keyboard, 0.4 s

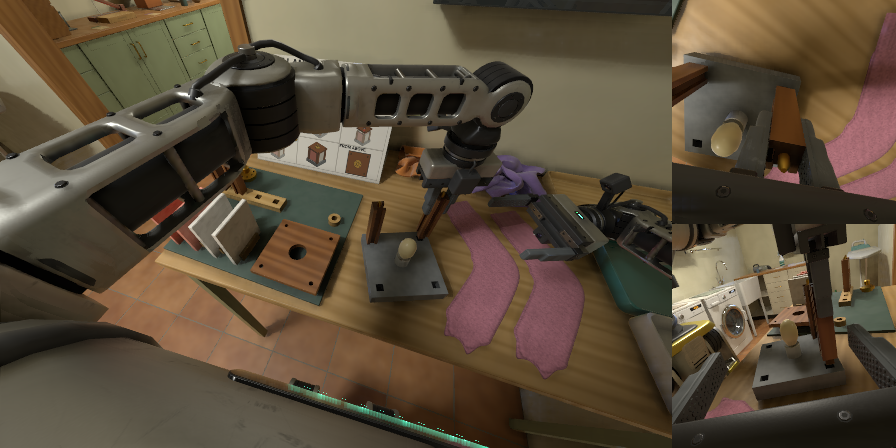R 326 328 253, -100 1 -4, -4 0 100, 110. L 199 332 303, 0 100 0, 100 0 5, 23. Base. Head 14 52. Camera 470, 0 79 62, 100 0 0

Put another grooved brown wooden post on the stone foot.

L> f6 x23
